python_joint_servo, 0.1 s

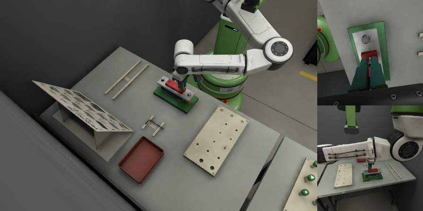R joints -75 77 107 131 -69 -86 31, 602 40 137, 0 0 -100, 100 0 0, 9. Torso joints 531. Base. Camera 1148 389 993, -39 -37 -85, -61 79 -6
arm.servo_j([-1.306, 1.338, 1.868, 2.289, -1.200, -1.507, 0.539])
arm.gripper.move(0.009)
torso.move(0.531)
base.move(0.000, 0.000, 0.000)

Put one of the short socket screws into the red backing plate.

arm.servo_j([-1.307, 1.333, 1.878, 2.284, -1.190, -1.502, 0.541])
arm.gripper.move(0.000)
